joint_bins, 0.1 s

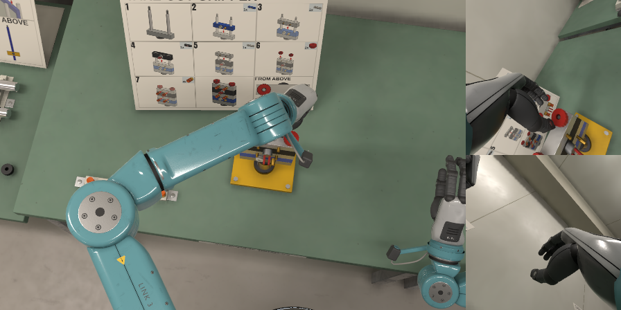R joints 40 49 -88 125 -81 -97 98, 450 -212 1025, 97 -19 -17, 17 -3 99, 33, tips 15 23 124, 21 71 125, 4 71 125. L joints 102 33 -96 97 74 -54 34, 556 72 1024, 0 0 -100, -80 59 0, 40, tips 9 -15 124, 20 -71 126, 4 -70 125. Torso joints 316. Base. Camera 177 212 1960, 32 -2 -95, -3 -100 1

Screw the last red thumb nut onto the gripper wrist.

128 128 128 128 128 128 128 89 128 128 128 128 128 128 128 128 128 129 124 127 131 120 122 147 79 129 127 128 128 128 128 128 128 128 128 128 128 128
